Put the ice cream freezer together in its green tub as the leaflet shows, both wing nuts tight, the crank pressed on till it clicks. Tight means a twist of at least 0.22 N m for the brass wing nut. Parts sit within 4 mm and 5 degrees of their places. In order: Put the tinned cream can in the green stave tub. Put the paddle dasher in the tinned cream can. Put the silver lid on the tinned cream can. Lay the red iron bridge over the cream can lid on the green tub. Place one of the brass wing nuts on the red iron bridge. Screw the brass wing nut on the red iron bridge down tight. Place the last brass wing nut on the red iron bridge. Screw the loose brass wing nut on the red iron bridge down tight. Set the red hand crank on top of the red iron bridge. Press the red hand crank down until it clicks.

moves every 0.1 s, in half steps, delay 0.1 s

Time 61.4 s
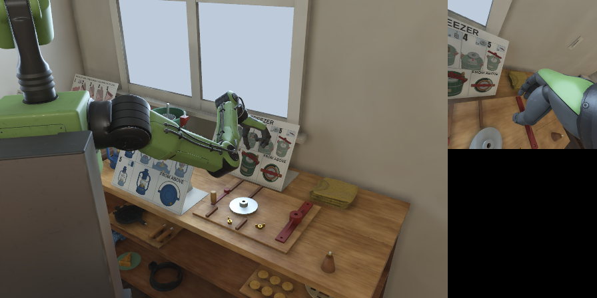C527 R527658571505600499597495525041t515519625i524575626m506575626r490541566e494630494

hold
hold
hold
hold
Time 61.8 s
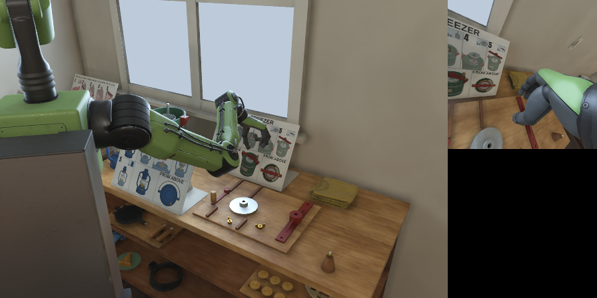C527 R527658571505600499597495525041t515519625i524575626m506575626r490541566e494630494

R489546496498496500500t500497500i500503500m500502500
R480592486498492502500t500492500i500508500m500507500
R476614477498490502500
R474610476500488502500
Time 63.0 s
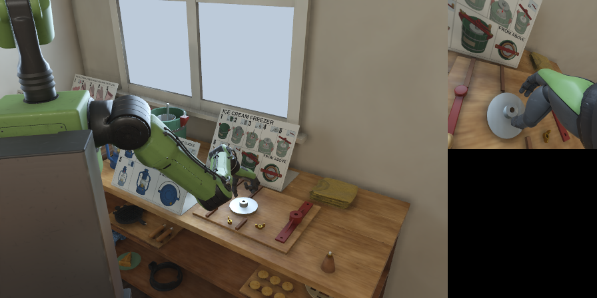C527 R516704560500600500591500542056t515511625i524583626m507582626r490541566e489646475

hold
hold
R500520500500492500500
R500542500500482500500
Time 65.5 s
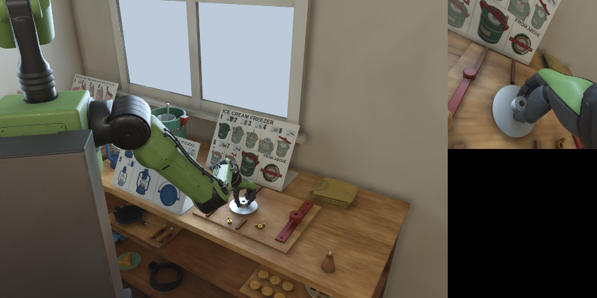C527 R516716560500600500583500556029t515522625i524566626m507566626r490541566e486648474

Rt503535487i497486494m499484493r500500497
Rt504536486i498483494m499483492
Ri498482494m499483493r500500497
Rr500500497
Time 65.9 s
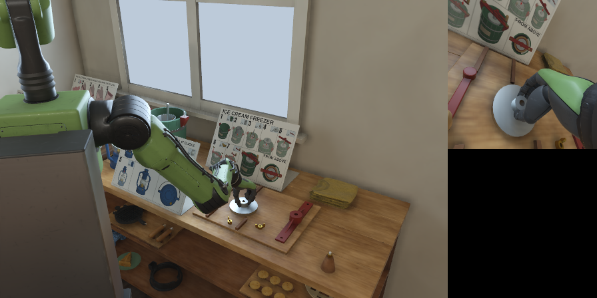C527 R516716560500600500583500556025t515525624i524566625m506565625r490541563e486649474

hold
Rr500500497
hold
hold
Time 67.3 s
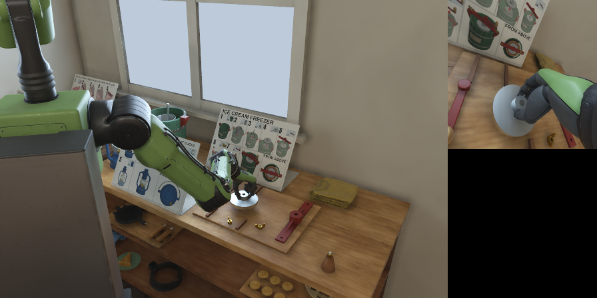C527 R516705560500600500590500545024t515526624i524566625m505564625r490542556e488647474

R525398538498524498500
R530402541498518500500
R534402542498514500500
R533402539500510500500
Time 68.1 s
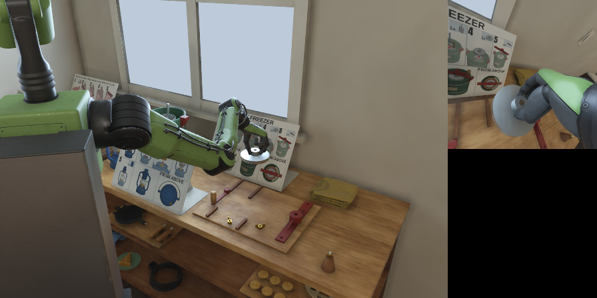C527 R528664577500600500597500525024t515526624i524566625m505564625r490542556e491630496

R534398523500494502500
R532396521500490502500
R533394519500488500500
R531394517502486500500
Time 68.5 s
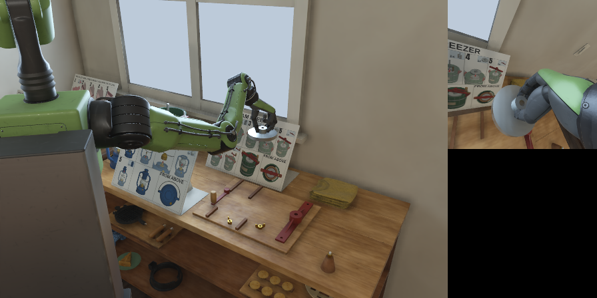C527 R535642582499600499595501530024t515526624i524566626m505565625r490543556e493618505

R530394512502484500500
R529394510502480500500
R527394508502478498500
R525400505505480497500
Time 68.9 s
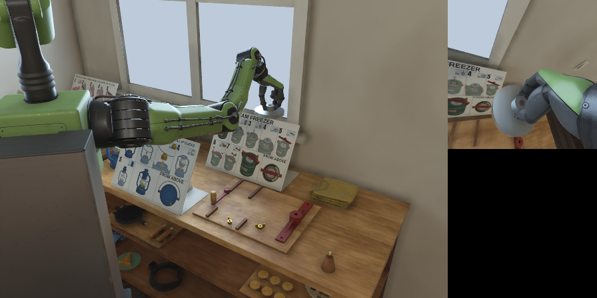C527 R542620585499600500590501543024t514526624i524566626m505565625r490543556e495604511

R516436501504488499500
R506476501
hold
hold
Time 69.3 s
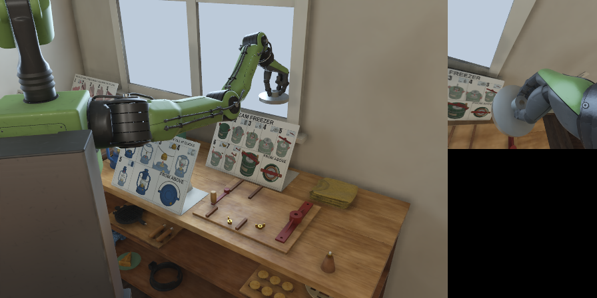C527 R545609585499600502587500549024t514526624i524566626m505565625r490543555e496595513

hold
R498498498i497480493m501483493
B503500503
B512500513
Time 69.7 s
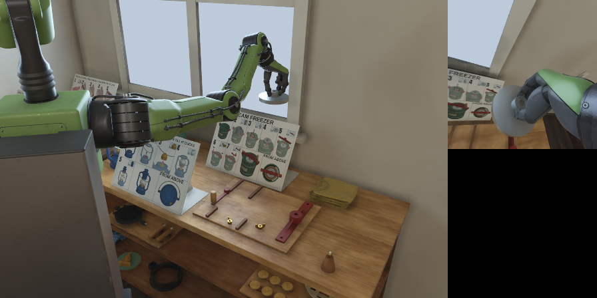C527 R545609585499600502587500549025t514526624i524566626m506565626r490543555e496595513

B524500524
R489504512 B537501532
B548501539
R494502507 B556501549
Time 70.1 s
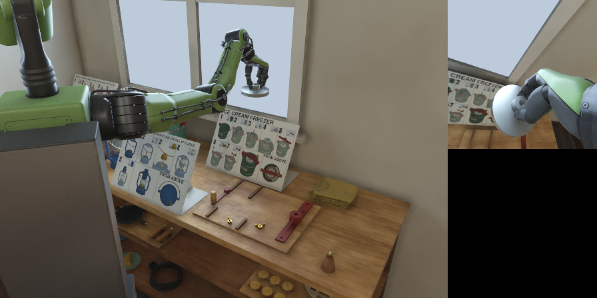C527 R524609611499600502581500558025t514525624i524566626m507565626r490543555e486595529

R498500502 B561502556
R496498499 B565502563
B565502564
B562502563
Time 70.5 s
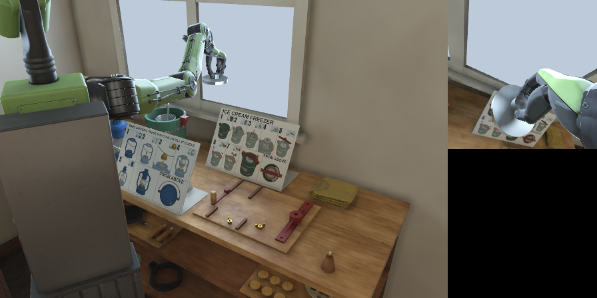C527 R482609655498600502569500572025t514525624i524566626m507565626r490543555e460595567

B557501560
B549501552
B539500543
B528500532
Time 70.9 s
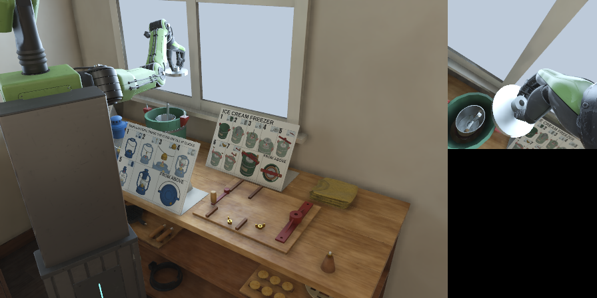C527 R436610688499600501556500583025t514526624i524566626m508565626r490543555e428596598

R506494493t505534487m498483493 B515499518
hold
R511494494
hold
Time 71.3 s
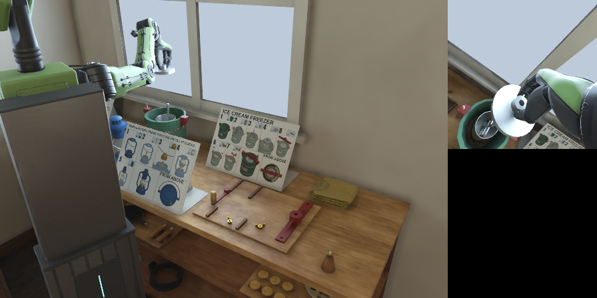C527 R425610694499600501553500585025t515525624i524566626m506564626r490543555e417596607

hold
hold
hold
hold
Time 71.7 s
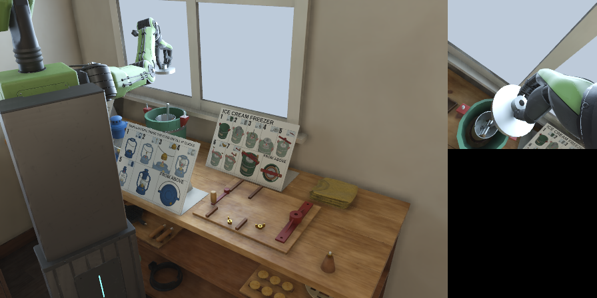C527 R424609694498600501553500585025t515525624i524566626m506564626r490543555e417595607

hold
hold
hold
B500500500
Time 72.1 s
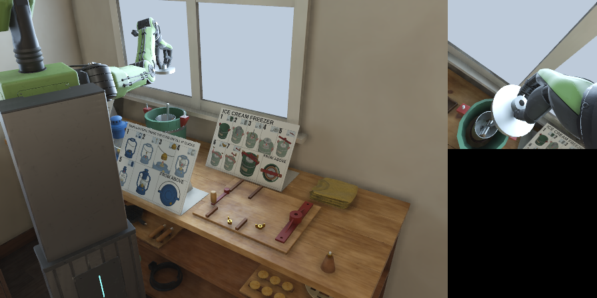C527 R425609694498600501553500585025t515525624i524566626m506564626r490543555e416595607

R500508500e500508500
R500522498e500522500
R500538498e500538500
R498550500e500548500
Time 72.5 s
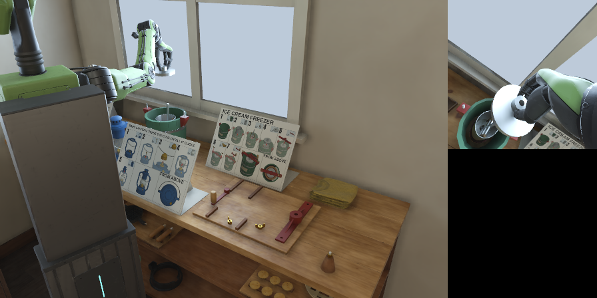C527 R425612694498600501553500585025t515525624i524566626m506564626r490543555e416597607

R498554500e500552500
R500550498e500550500
R500548498e500548500
R500546498e500546500
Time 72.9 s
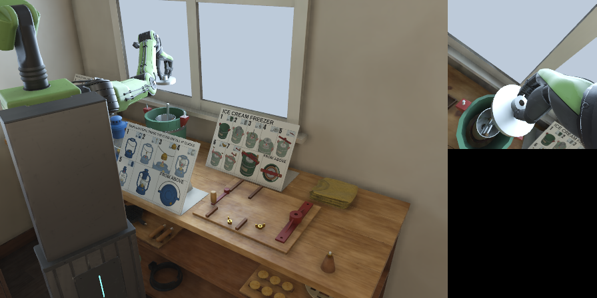C527 R425624694499600501553500585024t515525624i524566626m506564626r490543555e416608607

R498544498e500546500
R498540498e500544500
R500530498e500538500
R500514498
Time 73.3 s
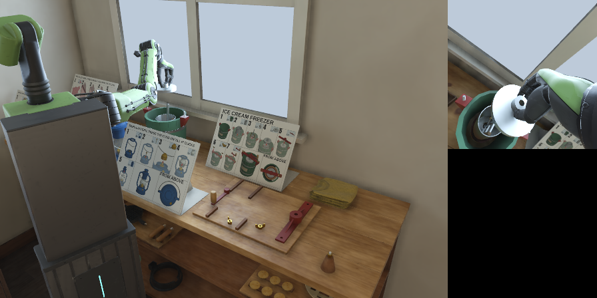C527 R424633694499600501553500585024t515525624i524566626m506564626r490543555e416618607

hold
hold
hold
hold
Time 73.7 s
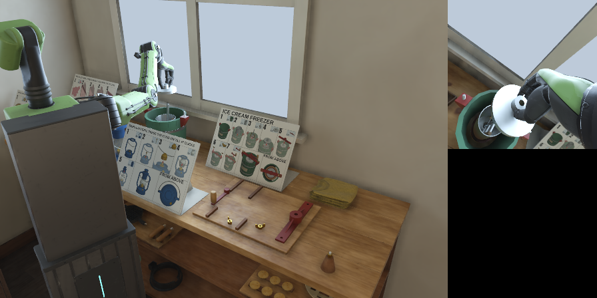C527 R425634694498600501553500585024t515525624i524566626m506564626r490543555e417620607

R505526497500506498500
R507548493498512498500
R510550492498512498500
R507538493500510498500
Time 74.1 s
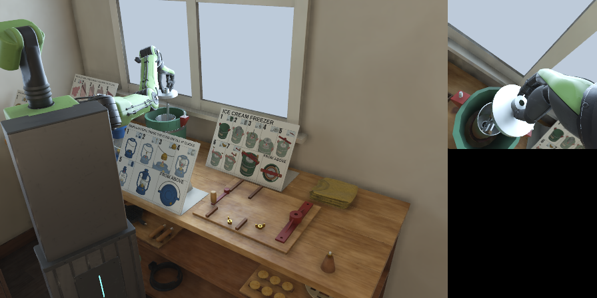C527 R426640693500600501557500582024t515525624i524566626m506564626r490543555e417623606

R503522495
R500506498
hold
hold
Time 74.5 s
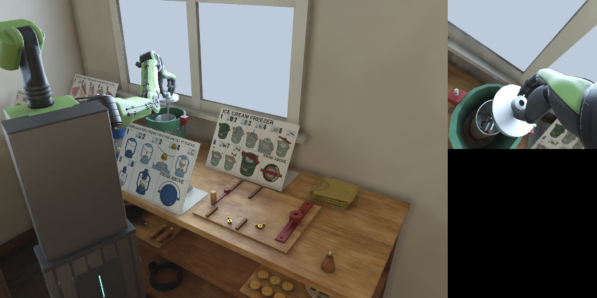C527 R426644693501600501560499580024t515525624i524566626m506564626r490543555e418627605

hold
hold
R500498498500500500500
hold
hold
Rt503534487i497480492m499484493
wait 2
R498512498
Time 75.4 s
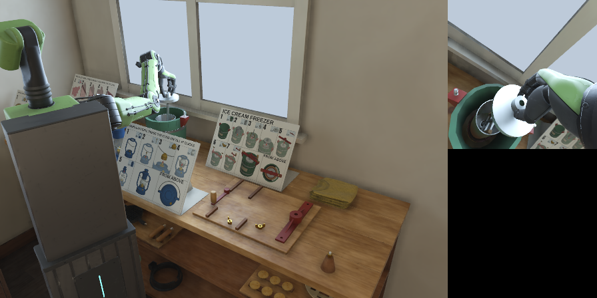C527 R427644693501600501560499580024t515525624i524566625m506564626r490543555e419627605

R498522498498502500500
R498528498498502500500
R500524500500504500500
R498520500
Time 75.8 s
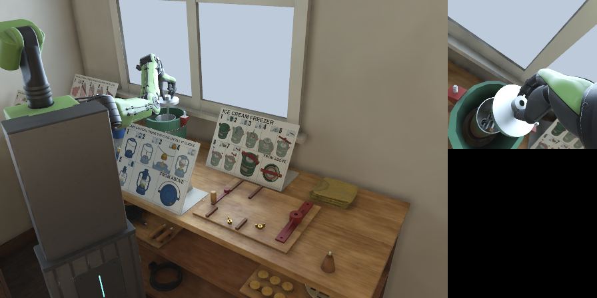C527 R426649692501600500561499579024t515525624i524566625m505564626r490543555e419628604

R498514498500502500500
R500510498500502500500
R502508498500502500500
R500506500
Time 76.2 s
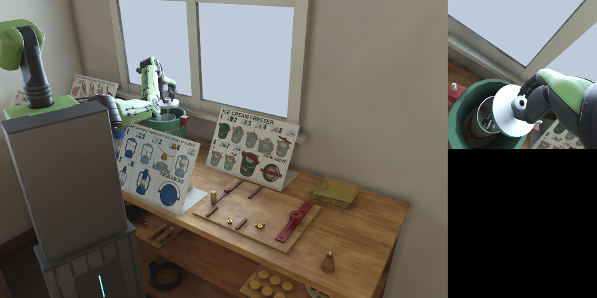C527 R427652692501600500563499578024t515525624i524566625m505564626r490543555e419630604

R500504502
R496504501
R496506499
R498506498
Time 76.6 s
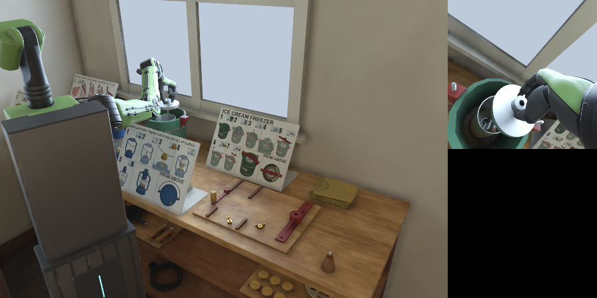C527 R426653693501600500563499578024t515525624i524566625m505564626r490543555e419630604

R500504498500502500500
R500502498
hold
Rt502534487
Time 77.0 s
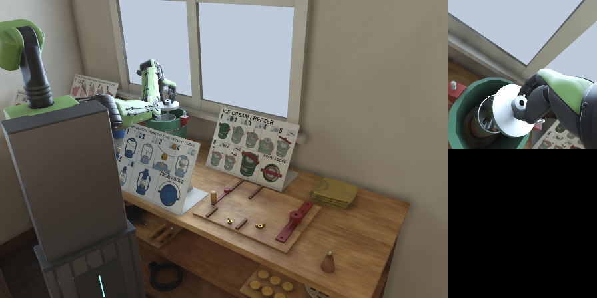C527 R426655692501600500564499577024t515525624i524566625m505564626r490543555e419631604

hold
hold
R498502500500498500500
R495506503500496500500
